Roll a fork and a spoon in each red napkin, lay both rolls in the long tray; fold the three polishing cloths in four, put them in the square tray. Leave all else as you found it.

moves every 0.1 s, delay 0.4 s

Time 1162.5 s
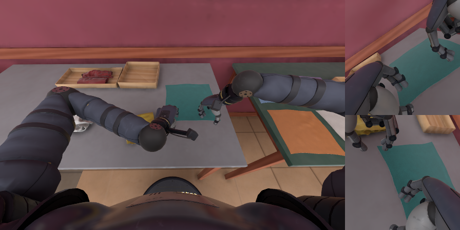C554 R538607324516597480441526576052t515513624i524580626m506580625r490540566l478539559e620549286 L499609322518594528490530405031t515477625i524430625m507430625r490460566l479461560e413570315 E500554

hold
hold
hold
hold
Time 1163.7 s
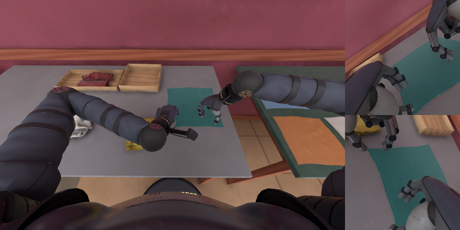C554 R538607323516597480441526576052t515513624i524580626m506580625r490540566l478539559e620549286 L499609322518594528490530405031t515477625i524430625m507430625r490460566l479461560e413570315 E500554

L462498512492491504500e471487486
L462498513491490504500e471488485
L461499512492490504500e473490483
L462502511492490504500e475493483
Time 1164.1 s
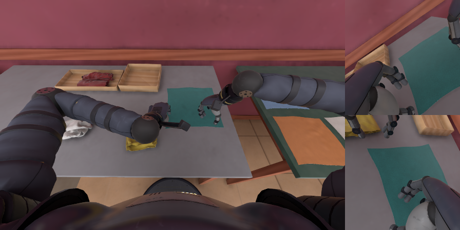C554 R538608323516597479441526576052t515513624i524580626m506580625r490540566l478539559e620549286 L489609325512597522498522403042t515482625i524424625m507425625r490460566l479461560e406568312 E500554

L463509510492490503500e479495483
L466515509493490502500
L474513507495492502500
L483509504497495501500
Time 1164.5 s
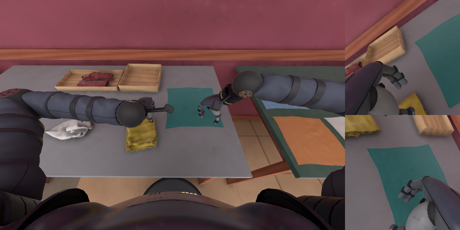C554 R538608323516597479441526576052t515513624i524580626m506580625r490540566l478539559e620549286 L471608330504599511511510401044t515482625i524424625m507424625r490460566l479461560e392563305 E500554

L492505502
hold
L500500500500500501500
hold
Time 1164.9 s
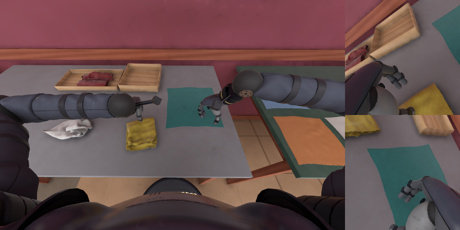C554 R538607323516597479441526576052t515513624i524580626m506580625r490540566l478539559e621549286 L458613333500600501524501403044t515482625i524424625m507424625r490460566l479461560e384562298 E500554

hold
L500507500499500500500t500497500i500503500m500503500
L499514500498500499500t500494499i500502500m500502500r500500499
L499517501t500497500i500503500m500502500r501500500
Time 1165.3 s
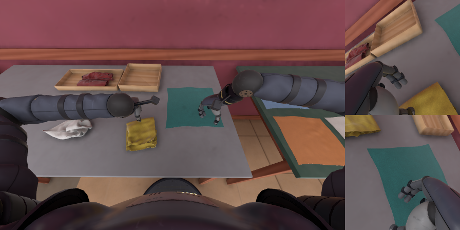C554 R538607323516597479441526576052t515513624i524580625m506580625r490540566l478539559e620549286 L456614333500600501525501403044t515482625i524424625m507424625r490460566l479461560e383563296 E500554

L499516501499500500500t500496500i500501500m500501500r500500499
L499509500499500500500t500501500i500501500r500500501
Lr499500500
L500500500r500500501
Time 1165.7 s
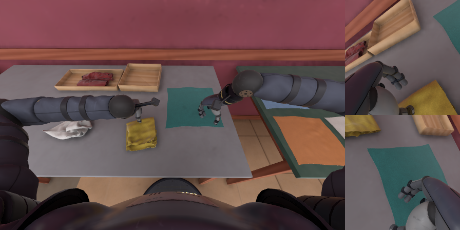C554 R538607323516597479441526576052t515513624i524580626m506580625r490540566l478539559e620549286 L456618333500600499525499403038t515479624i524426625m507426625r490460566l479461560e383564296 E500554

Lr500500499
Lr501500500
L500503500
L500507500
L500511500r499500500
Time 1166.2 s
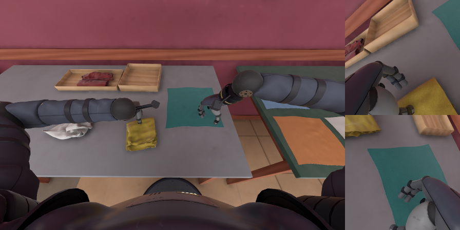C554 R538607323516597479441526576052t515513624i524580626m506580625r490540566l478539559e620549286 L456622334500600498525498403037t515479624i524427625m507427625r490460566l479461560e382566295 E500554

L500513500
L500511500
L500507500e502500501
L500503500
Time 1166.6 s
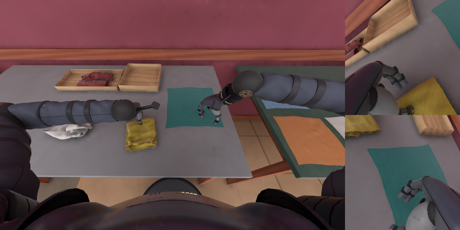C554 R538607323516597479441526576052t515513624i524580626m506580625r490540566l478539559e620549286 L456624334500600498525498403037t515479624i524427625m507427625r491460566l479461560e383567295 E500554

hold
hold
hold
L500502499t500496500i500504500m500505500
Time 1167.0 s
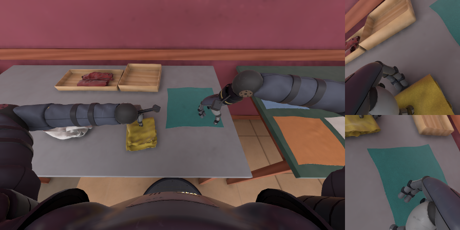C554 R538607323516597479441526576052t515513624i524580626m506580625r490540566l478539559e620549286 L456628334500600498525498403037t515479624i524427625m507427625r490460566l479461560e383569295 E500554

L500502497
L500502497i500505500m500505500
L500502497t500497500i500504500m500505500
L500502497t500497500i500504500m500505500
L500502497i500505500m500505500
L500502497t500498501i500505500m500505500
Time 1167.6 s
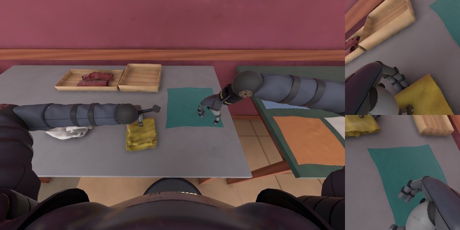C554 R538608323516597479441526576052t515513624i524580626m506580625r490540566l478539559e620549286 L456628333501600498525498403031t515477624i524430625m507431625r490460566l479461560e383569295 E500554

L500502497t500498501i500505500m500505500
Lt500497501i500505500m500505500
Lt500496500i500505500m500505500
Lt500495500i500505500m500506500
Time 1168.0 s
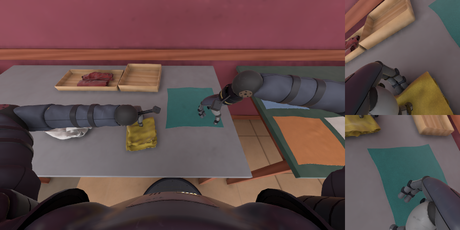C554 R538608323516597479441526576052t515513624i524580625m506580625r490540566l478539559e620549286 L457628332501600498525498403022t515473624i524435625m507437625r490460566l479461560e383569295 E500554

Lt500494500i500505500m500506500
Lt500494500i500506500m500507499
L499503499t500498500i500506500m500507499
Li499507499m499508499
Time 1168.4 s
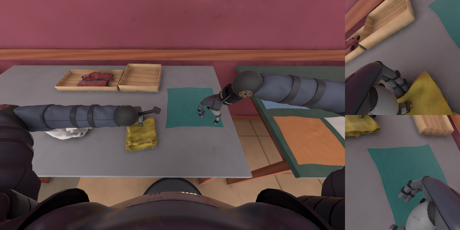C554 R538608323516597479441526576052t515513624i524580626m506580625r490540566l478539559e620549286 L457628332501600498525498403012t515469625i524441625m507442626r490460566l479461560e383569295 E500554

Lt501494499i499504499m499504499
Lt502488497i498504498m499505497r500500499l500500499
Lt502483496i498506498m499507496r500500497l500500497
Lt502481494i498506497m499508495
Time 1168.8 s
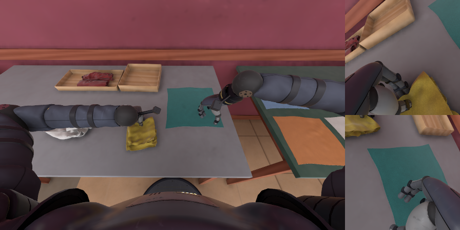C554 R538608323516597479441526576052t515513624i524580626m506580625r490540566l478539559e620549286 L457627332501600498525498403006t514468625i525447626m507447627r490460566l479461560e383569295 E500554

L499501501m499507496r500500497l501500497
L498497502r500500497
L497492504500501500500l501499498
L497487507501502500500r500500497l500499498
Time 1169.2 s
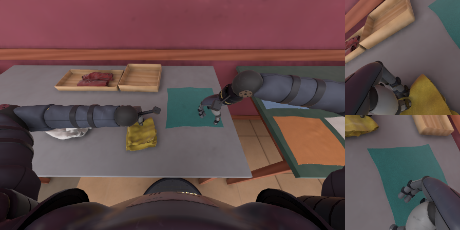C554 R538608323516597479441526576052t515513624i524580626m506580625r490540566l478539559e620549286 L457627332501600498525498403000t514466625i523451625m506450626r490460565l479461558e383569295 E500554

L497485507i499506498l500500498
L497485507501501500500r500499497l500500498
L497487507501501500500l500499498
L498491505501501500500r500499498
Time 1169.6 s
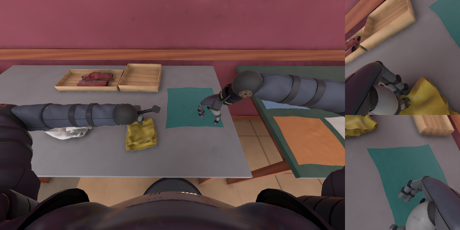C554 R538608323516597479441526576052t515513624i524580625m506580625r490540566l478539559e620549286 L456626332500600498525498403000t514464625i523451625m506450626r490460561l479461555e382568295 E500554

L499495502r500499498l500499499
Ll500499499
Lr500499499
Lr500498499
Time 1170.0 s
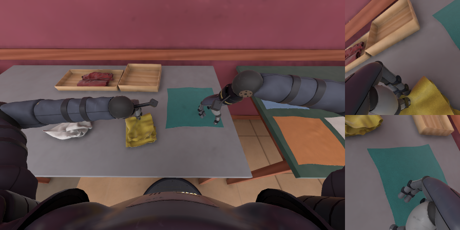C554 R538607323516597479441526576052t515513624i524580626m506580625r490540566l478539559e620549286 L455620336500600499523499403000t514463625i524451625m506450626r490460558l478460553e381565294 E500554

L500500500
L499499504500501500500
L496497511500502500500
L494495517500502500500e498492499
L493493522500503500500
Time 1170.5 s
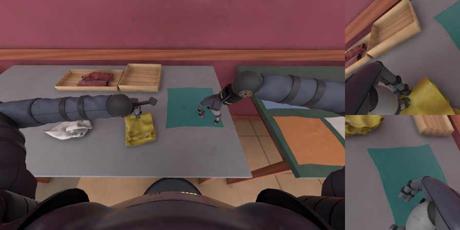C554 R538608323516597479441526576052t515513624i524580626m506580625r490540566l478539559e620549286 L455618336500600500522500402000t514463625i524452625m506450626r490457556l478458551e381564294 E500554

L492492525500503500500
L492493525500503500500
L492493525500503500500
L492492525501503500500
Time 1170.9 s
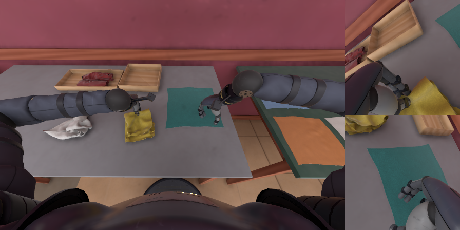C554 R538607323516597479441526576052t515513624i524580625m506580625r490540566l478539559e620549286 L453617342500600500519500402000t514463625i524452625m506450626r490457556l478458551e380562294 E500554

L493492525501503500500
L494492525501504500500
L494492525502504500500e502493503
L494492525503503500500
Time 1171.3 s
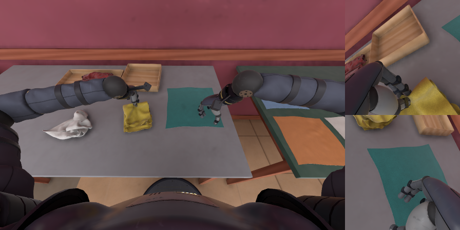C554 R538607323516597479441526576052t515513624i524580626m506580625r490540566l478539559e620549286 L449613353500600500515500401000t514463625i524452625m506450626r490457556l478458551e380560294 E500554

L494492525502503500500
L495492525502503500500
L495493526503503500500
L495494526503503500500
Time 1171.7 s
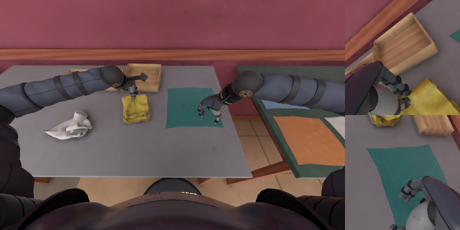C554 R538607323516597479441526576052t515513624i524580626m506580625r490540566l478539559e620549286 L446610365500600502509502400000t514463625i524452625m506450626r490457556l478458551e380558295 E500554

L496495526503503500500
L497496526503502500500
L498497526504501500500
L498498526504501500500e510499509
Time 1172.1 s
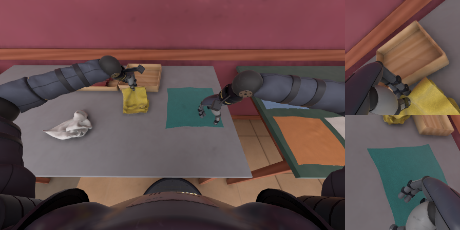C554 R538608323516597479441526576052t515513624i524580626m506580625r490540566l478539559e620549286 L444607377500600505504505400000t514463624i524452625m506451626r490457556l478458551e382557297 E500554

L498499526504501500500e510497509
L498498526505501500500
L498499526505501500500
L498501526504501500500
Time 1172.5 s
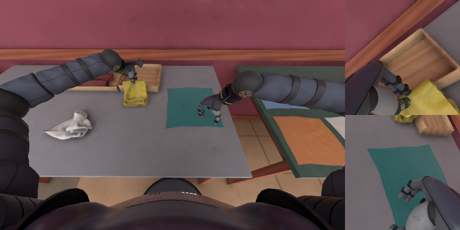C554 R538608323516597479441526576052t515513624i524580626m506580625r490540566l478539559e620549286 L443605389500600509501509400000t514463624i524452625m506450626r490457556l478458551e386558300 E500554

L499505526504500500500
L500506526505500500500
L500506526506500500500
L500507525506500500500
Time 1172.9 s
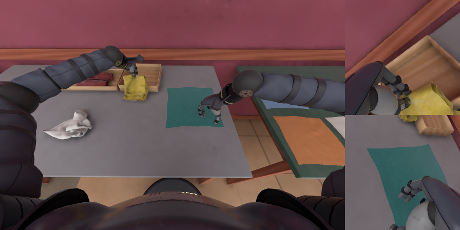C554 R538607323516597480441526576052t515513624i524580626m506580625r490540566l478539559e620549286 L442604401501599515499515401000t514463624i524451625m506450626r490457556l478458551e391557305 E500554

L500509524505500500500
L500510524506500500500
L501513524507500500500
L501515523507500500500e521508508
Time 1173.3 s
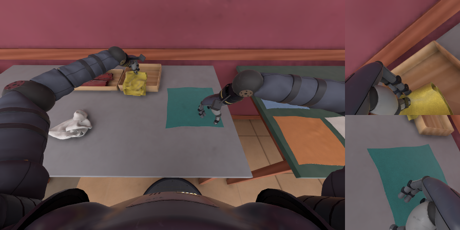C554 R538607323516597479441526576052t515513624i524580625m506580625r490540566l478539559e620549286 L442607413501598522499522402000t514463624i524451625m506450626r490457556l478458551e398560309 E500554

L500512518506500500500
L500509511505499500500
L500505506
hold
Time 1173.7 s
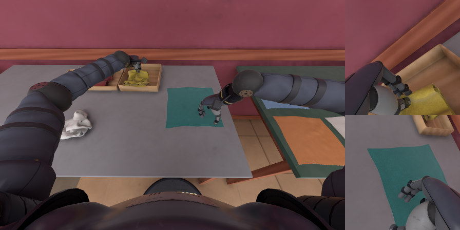C554 R538607323516597479441526576052t515513624i524580626m506580625r490540566l478539559e620549286 L442612424501595530499530405000t514463624i524451625m506450626r490457556l478458551e406564313 E500554

hold
L500500500
hold
hold
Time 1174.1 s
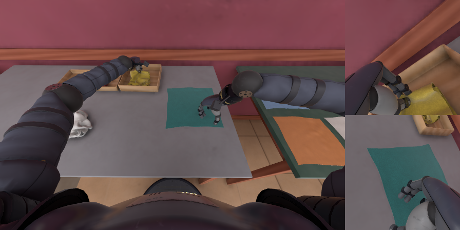C554 R538608323516597479441526576052t515513624i524580626m506580625r490540566l478539559e620549286 L442616429501594535500535406000t514463624i524451625m506450626r490457556l478458551e412567315 E500554

L501503501501500501500
L501505502502500501500
L502508504502500500500
L502509505503500500500
L503510505503500500500
L503509504503500500500
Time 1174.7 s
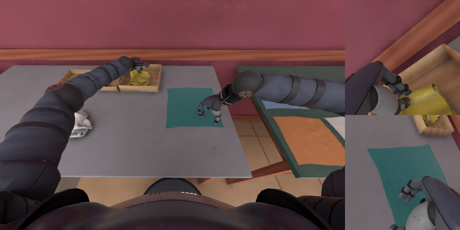C554 R538608323516597479441526576052t515513624i524580626m506580625r490540566l478539559e620549286 L443617429500593536500536407000t514463624i524451625m506450626r490457556l478458551e413568315 E500554

L502508503503500500500
L501505502
L501502501
hold
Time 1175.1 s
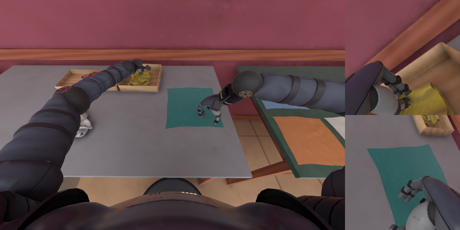C554 R538608323516597479441526576052t515513624i524580625m506580625r490540566l478539559e620549286 L444621431500592540499540408000t514463624i524451625m506450626r490457556l478458551e416571315 E500554

hold
L500499502
L499498503501500500500t502491497i499499500m500501498r500501502l500501501
L500497503t501504499i501485502m501489500r500501503l500501503
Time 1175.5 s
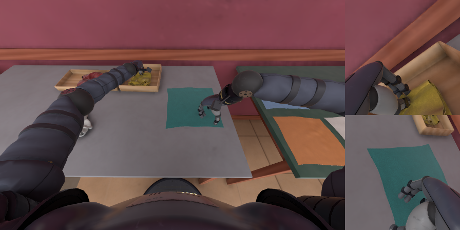C554 R538608323516597479441526576052t515513624i524580626m506580625r490540566l478539559e620549286 L444623432500591542500542409000t514463624i524451625m506450626r490457556l478458551e418573315 E500554

L500498504t501512500i501481501m501481500r500502508l501503506
L500497504501500500500t501515501i500482500m500482500r500501505l501502507
L500497503i499491499m500490500
Lt500504500r500500502
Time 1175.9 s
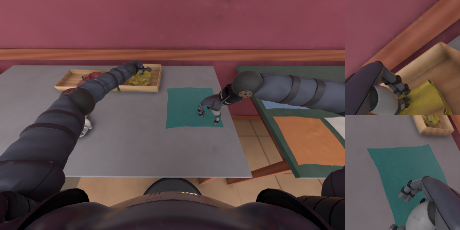C554 R538608323516597479441526576052t515513624i524580626m506580625r490540566l478539559e620549286 L444622433500590543500543410000t514462624i524449625m506449625r490458557l478459552e419572316 E500554

hold
L500500500r500500502
Lr500500502
hold
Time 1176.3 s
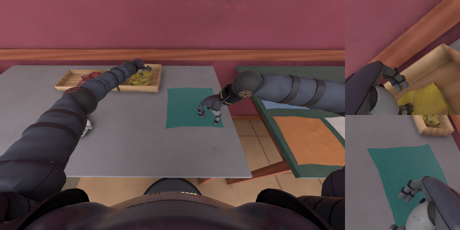C554 R538608323516597479441526576052t515513624i524580626m506580625r490540566l478539559e620549286 L444621435500590543500543410031t515476625i524430626m506430625r490459563l479461559e421572316 E500554

Lr500501501
L500499501
L500494503502500500500
L500487504
L501480500500500500500
L502476495497500500500
L502476490495500500500
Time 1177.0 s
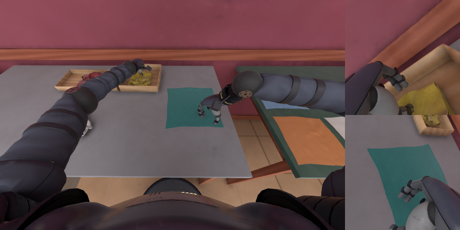C554 R538608323516597479441526576052t515513624i524580625m506580625r490540566l478539559e620549286 L444621435500590543500543410031t515476624i523430625m506430625r490460566l479461559e422572317 E500554

L502476487493500500500
L502477487493500500500e486482498
L502477488493501500500e489480499
L502482490494501500500
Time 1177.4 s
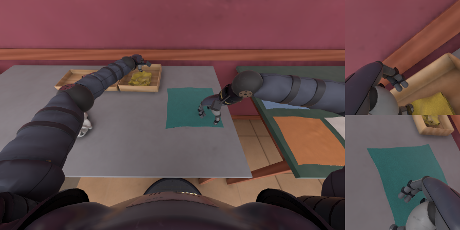C554 R538608323516597479441526576052t515513624i524580626m506580625r490540566l478539559e620549286 L444614435500590543500543410031t515476624i523430625m506430625r490460566l479461559e419568317 E500554

L502489493496500500500
L501495497
hold
hold
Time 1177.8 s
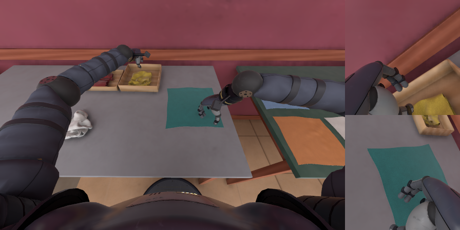C554 R538608323516597479441526576052t515513624i524580626m506580625r490540566l478539559e620549286 L445603429500594534499534406031t515476624i523430625m506430625r490460566l479461559e413560316 E500554

R503500510501502501500t500505500i500496500m500496500 L505500494499500499500t500504500i500496500m500496500
R505499521502505501500t500506500i500495500m500495500 L511500487498500499500
R508498529503507502500i500495500m500495500 L516500482497500500500
R509498535505508502500t500503500i500498500m500499500 L520500478497500501500
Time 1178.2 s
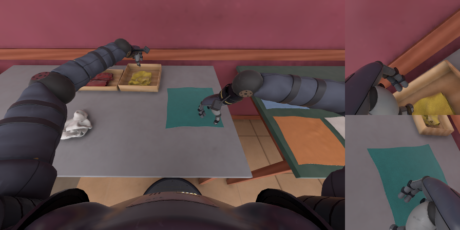C554 R538607323516597479441526576052t515513624i524580625m506580625r490540566l478539559e620549286 L446600427500595531499531405031t515476624i523430625m506430625r490460566l479461559e412558316 E500554

R510498538505509502500t500507499i499496499m500497499r500500498l500500498 L521499477497500500500
R510498538505509503500t500500501i500499500m500499500r500500501l501500500e497499504 L521499477496500500500
R510499538505509503500t500503500i500497500m500497500r500500499l501500500 L521500477496500500500
R509499536504509502500t500497500i500501500m500500501r500500501l500500501 L520500478496500500500
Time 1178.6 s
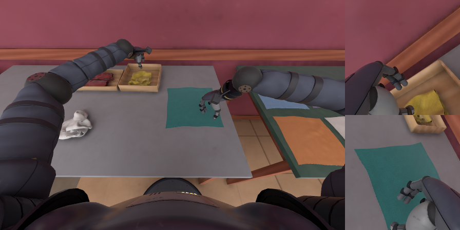C554 R540607331513597481446523581042t515518624i524575626m506576625r490540566l478539559e620549286 L450600422501596528499528404038t515480624i524427626m506426625r490460566l479461559e409558315 E500554

R507499528504507502500 L515500483
R505499518503504501500t500498500i500502500m500501500 L510499489498500500500
R502499508502502500500 L504500494
R500499502501501500500
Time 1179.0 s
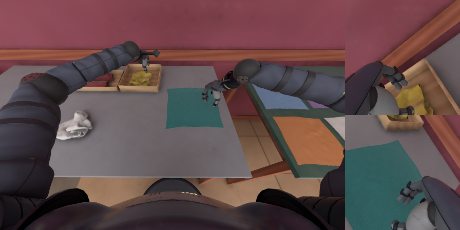C554 R544607349506599487457515589037t515521624i524573625m506573625r490540565l479539559e619550288 L460601411500597524499524403039t515480624i524426626m506426625r490460566l479461559e407558314 E500554

hold
hold
R501502508501502500500 L507503497499500500500
R502504518502504500500 L514507493497500500500
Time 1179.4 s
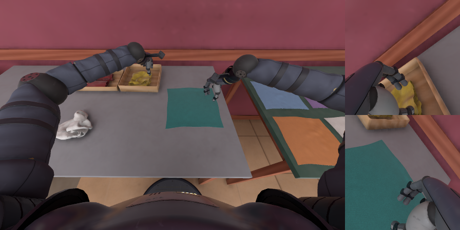C554 R547607358504599490463511592039t515520624i524574625m506574625r490540566l478539559e617551290 L464601406500598521500521402039t515480624i524426626m506426625r490460566l479461559e407557314 E500554

R503506526502505501500 L520510490496500500500
R504508531502506501500e488502511 L524512488495499500500e513501505
R505508533503506501500e489503513 L525513487495499500500e517501507
R505507533504507500500e487504513 L525512487495499500500e517503506
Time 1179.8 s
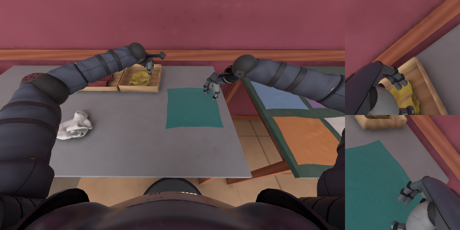C554 R547607361504600491465510593039t515520624i524574625m506574625r490540566l478539559e617552291 L466602405500598519500519402039t515480624i524426626m506426625r490460566l479461559e408558314 E500554

R504507532504507500500e486504513 L525513487495499500500e517505505
R504507532503507501500 L525513488495499500500e518503505
R504507533503507501500 L525513488494499500500
R504507531503506501500 L524512488495499500500
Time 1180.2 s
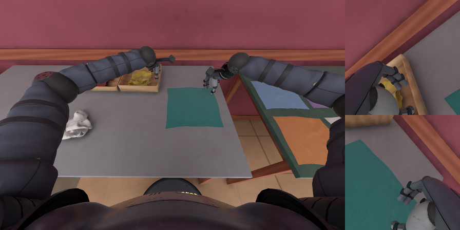C554 R549610374502600494474506596039t515520624i524574625m506574625r490540566l478539559e612553296 L477607399500599512501512401039t515480624i524426626m506426625r490460566l479461559e413558316 E500554

R503505524503505500500 L518509490496499500500
R502503515502504500500 L512506493
R500501507 L505503496499500500500
hold
